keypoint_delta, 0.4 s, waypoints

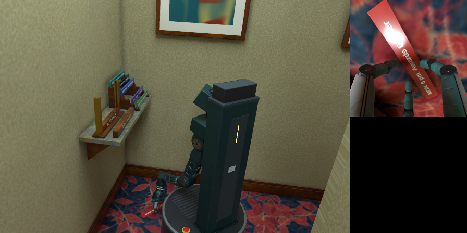R -56 1499 1619, -4 100 4, 31 -3 95, 58, tips 0 -37 153, 32 19 153, -32 19 152. Base. Camera 1529, 2 42 91, 100 -5 0

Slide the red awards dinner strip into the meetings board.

R501514499499500495502500504t500500500i501500500m500500500 B500500500
